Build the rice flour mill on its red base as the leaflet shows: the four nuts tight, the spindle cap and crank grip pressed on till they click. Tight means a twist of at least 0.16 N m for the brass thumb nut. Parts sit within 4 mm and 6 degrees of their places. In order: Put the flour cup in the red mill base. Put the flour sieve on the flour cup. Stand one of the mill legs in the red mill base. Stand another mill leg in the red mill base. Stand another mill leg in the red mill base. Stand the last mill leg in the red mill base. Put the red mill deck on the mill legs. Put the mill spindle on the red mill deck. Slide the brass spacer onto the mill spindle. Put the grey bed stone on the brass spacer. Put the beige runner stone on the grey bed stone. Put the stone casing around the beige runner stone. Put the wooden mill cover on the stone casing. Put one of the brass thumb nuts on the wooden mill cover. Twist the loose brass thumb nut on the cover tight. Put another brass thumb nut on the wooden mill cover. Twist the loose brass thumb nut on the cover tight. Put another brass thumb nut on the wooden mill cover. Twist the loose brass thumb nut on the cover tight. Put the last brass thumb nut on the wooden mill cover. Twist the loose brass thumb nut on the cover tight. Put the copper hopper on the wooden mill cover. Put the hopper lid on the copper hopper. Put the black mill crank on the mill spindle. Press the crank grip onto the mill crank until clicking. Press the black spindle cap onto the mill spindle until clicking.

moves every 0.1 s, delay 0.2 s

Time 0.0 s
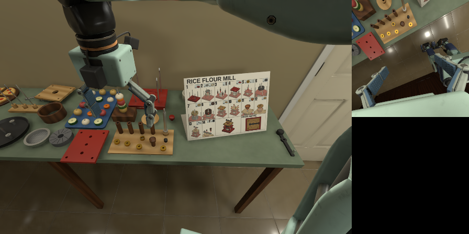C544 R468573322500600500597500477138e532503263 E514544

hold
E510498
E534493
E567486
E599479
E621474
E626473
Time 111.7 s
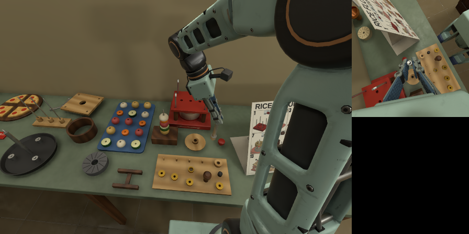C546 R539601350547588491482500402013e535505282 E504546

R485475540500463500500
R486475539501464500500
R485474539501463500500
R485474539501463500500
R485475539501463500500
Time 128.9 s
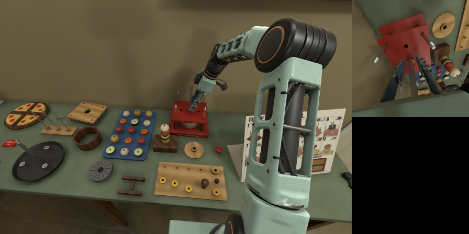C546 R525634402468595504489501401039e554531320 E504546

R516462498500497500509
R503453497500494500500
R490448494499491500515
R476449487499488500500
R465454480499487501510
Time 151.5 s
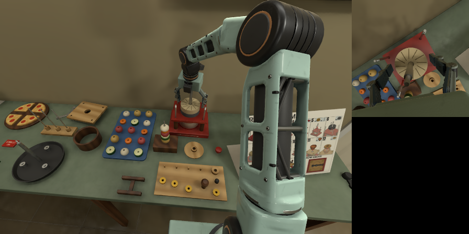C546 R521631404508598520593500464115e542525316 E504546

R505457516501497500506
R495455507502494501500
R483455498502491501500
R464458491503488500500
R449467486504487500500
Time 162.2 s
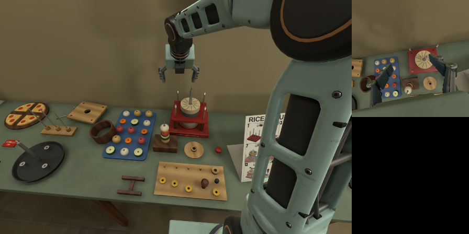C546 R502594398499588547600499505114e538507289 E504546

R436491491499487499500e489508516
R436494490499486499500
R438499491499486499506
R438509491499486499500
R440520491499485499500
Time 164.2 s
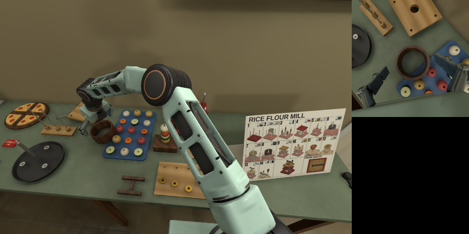C546 R405651383471593522551496586137e497556327 E504546

hold
hold
R499507503501500500500
R499515505502499499500
R500521504
R502522501
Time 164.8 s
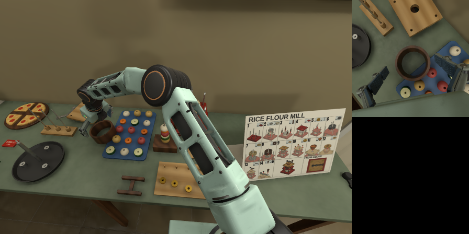C546 R404652384470593523551495586137e496557327 E504546

R503519500
R502513500
R501507500
hold
R500500500
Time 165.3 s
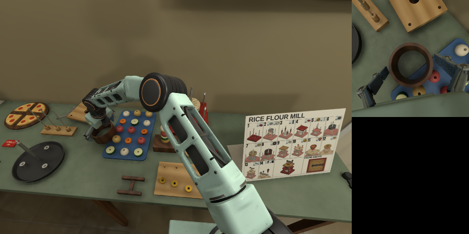C546 R405663385471593524551494586137e494562328 E504546

R500500500500500500471
hold
hold
hold
hold
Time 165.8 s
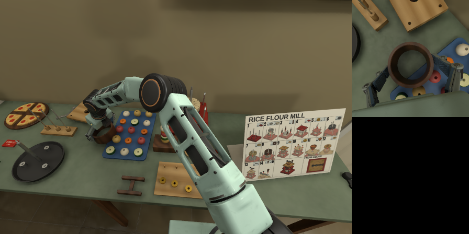C546 R405663385471593524551494586121e494562328 E504546

hold
R500498500
R498491500
R495481501
R493475501
R493474500
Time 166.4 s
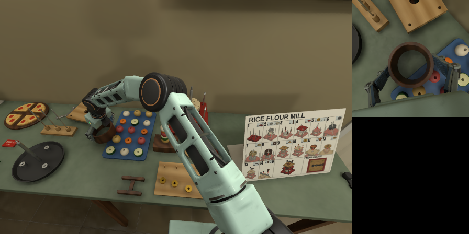C546 R405661385471593524551494586121e494561328 E504546

R494476500
R494479501
R496489500
hold
hold
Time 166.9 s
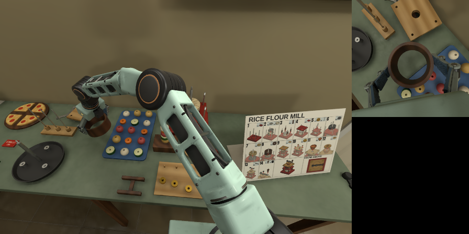C546 R401648385471593524551494586121e493557326 E504546

hold
R506491501500503500500
R512481502500505500500e511485499
R520468504501507501500
R526461505501510501500
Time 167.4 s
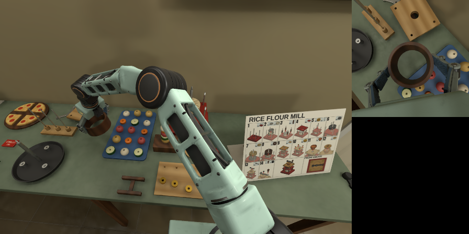C546 R403646385471593525553494584121e494556325 E504546

R532453505500512501500
R537449506500514501500
R540449507501515501500
R541450507501515501500
R543453508500515501500
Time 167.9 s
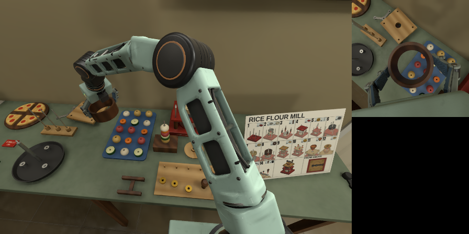C546 R419622388475591533570494571121e506537320 E504546

R547454509500515501500
R551458509501515501500e527476480
R554464509501516501500
R558475509500516501500
R561484510500515501500
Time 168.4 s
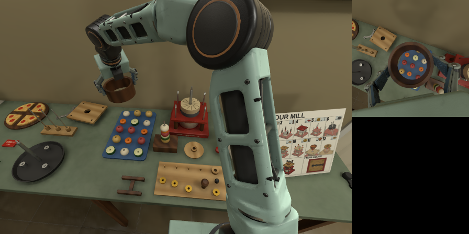C546 R445598392482590541587495548121e520520308 E504546

R563492510501514501500
R564497510501514501500
R565499510501514501500
R564500510501514501500
R564500510501514501500
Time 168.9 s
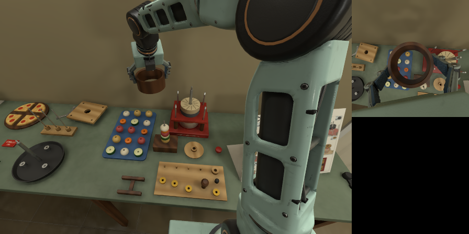C546 R479592397492588546598498522121e532511296 E504546

R563499510501514501500
R557499509500513500500
R549501507500511500500
R536507506501508500500
R524515503501505500500
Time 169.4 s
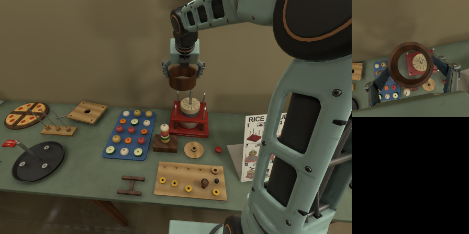C546 R512592402502588548600500497121e539508289 E504546

R511527502
R503537500500501500500e503506513
R499541499e502507516
R499538499
R499532499
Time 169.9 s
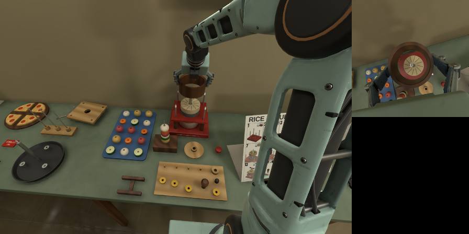C546 R521606403505587548599500490121e541509292 E504546

R500521500
R500511499
hold
hold
hold
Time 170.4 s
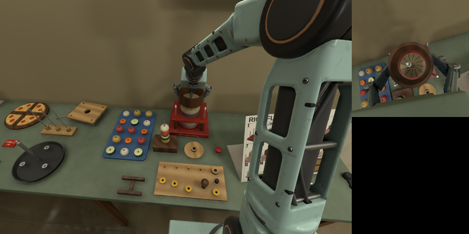C546 R521619403505587548599500490121e540512298 E504546

hold
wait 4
R499506499
R499512499499500499500
R500514500
R500513500
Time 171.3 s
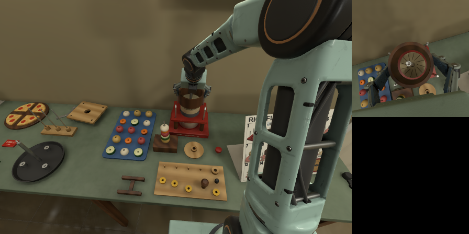C546 R521620403505588548599500490121e540512299 E504546

R500516499
R500520499
R500523500
R500523500
R500518499
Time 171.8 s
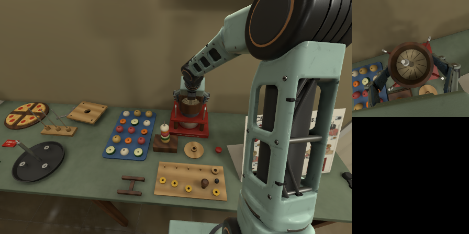C546 R521630403505588548599500490121e538515303 E504546

R500512499
hold
hold
hold
R500501500500500500517
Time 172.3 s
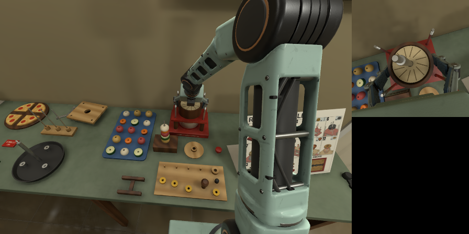C546 R521637403505588548599500490121e535518307 E504546

hold
hold
hold
hold
hold
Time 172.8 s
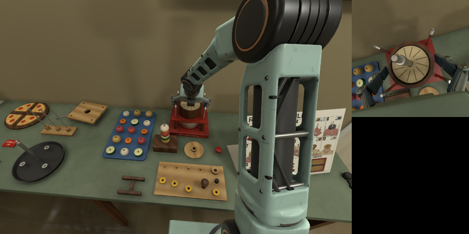C546 R521637403505588548599500490138e535518307 E504546

R500492496
R500483492
R499474486
R497469484
R496466482
R492465482499500500479
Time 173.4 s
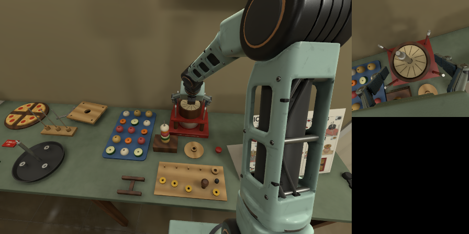C546 R521630399505588548599500490138e536514301 E504546

R486468482
R480472485500500500472
R482478489
R488485493
R494493497
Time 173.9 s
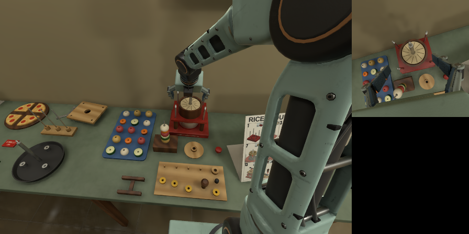C546 R515613390505588548599500490121e536507286 E504546

hold
hold
hold
hold
B498502500
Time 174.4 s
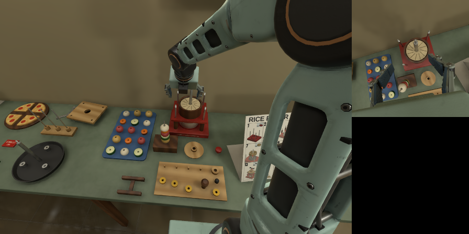C546 R511609388505588548599499490110e536505283 E504546

B496506500
B494510500
B491514499
B488518499
B485521499
B484524499
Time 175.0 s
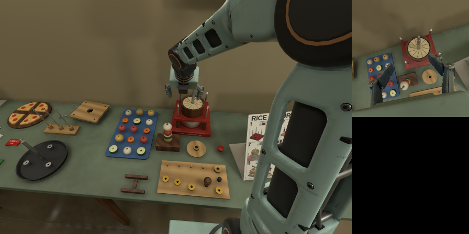C546 R511609388505588548599500490110e536506283 E504546

B482527499
B480530499
B478532499
B477535499
B476536499
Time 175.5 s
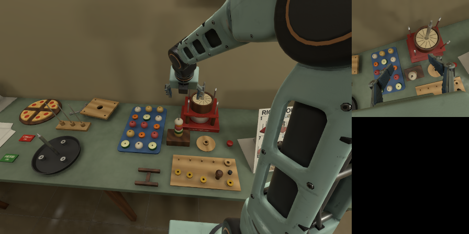C546 R511609388505588548599499490110e536506283 E504546

B476537499
B475538499
B475538499
B475537498
B475537498
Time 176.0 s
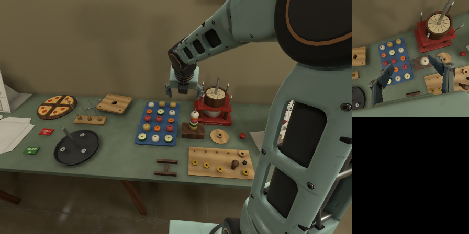C546 R511609388505588548599499490110e535506283 E504546

B476535499
B477534499
B479532499
B480531499
B481528499
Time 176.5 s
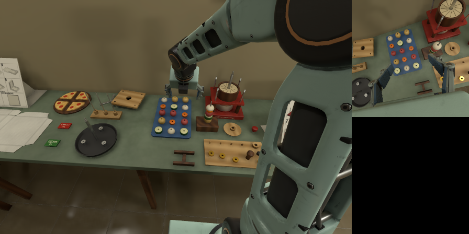C546 R511609388505588548599499490110e536505283 E504546

B483524499
B486521499
B489517499
B491514500
B493510500
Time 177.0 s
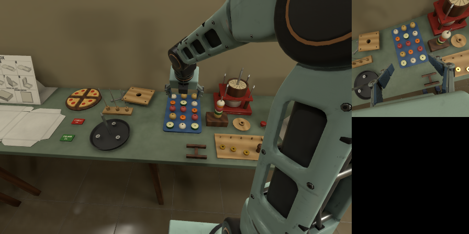C546 R511609388505588548599499490110e536506283 E504546

B496506500
hold
hold
hold
hold
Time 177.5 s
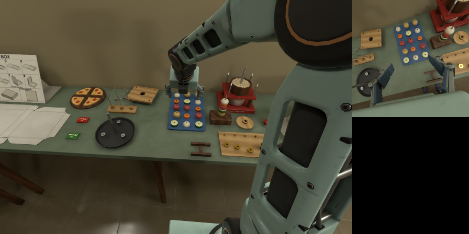C546 R511609388505588548599499490110e536506283 E504546

R499501501500500501500
R493504505501501504500
R485508511501501509487
R475514518501503516500
R468519523501506523478
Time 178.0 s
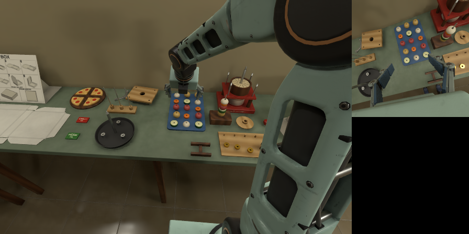C546 R510610389503587548599502489110e536506284 E504546

R463522526501510528500
R461522528500514531487
R461522529499517532500
R462522530498519531484
R462523531499521530500
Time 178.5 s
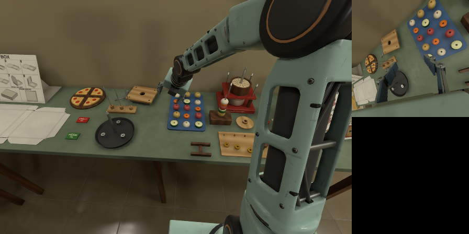C546 R492620401473582551587544475082e541513300 E504546

R461526533499523529480
R462529535501525525500
R462532537503528521476
R463533536507530514500
R467532534512531508500e420545516
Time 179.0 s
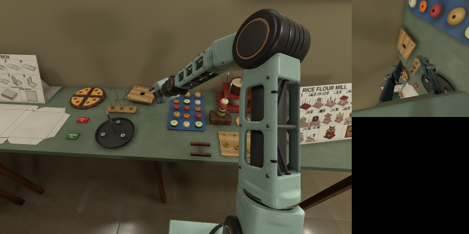C546 R472633420457563565536577448052e539531322 E504546

R472527525516527502500
R481521514517522496500
R485513504514516495500
R487509497510510495500
R494503497505505497500
